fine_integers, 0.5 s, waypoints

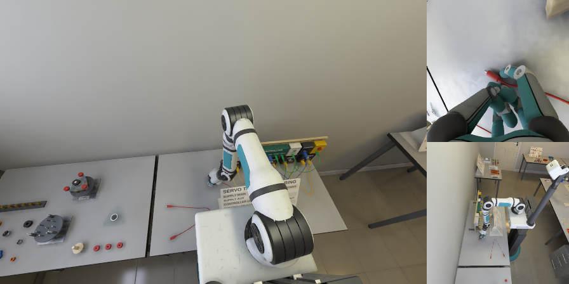R 494 126 818, 33 37 -87, -90 -14 -40, 26, tips 0 32 88, 19 -7 147, -8 -8 125, -12 16 147, 18 4 102. Base. Camera 16 177 1874, 59 -9 -80, -14 -99 0
49355,12595,81827,-20518,16315,-316,2647,0,3230,8764,1903,-658,14697,-762,-825,12529,-1177,1639,14681,1839,364,10211,0,0,0

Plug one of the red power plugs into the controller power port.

49346,12588,81832,-20574,16305,-280,2504,0,2802,9989,1199,-421,14700,-1271,-1792,10973,-696,940,14692,1992,611,9290,-24,-28,-2
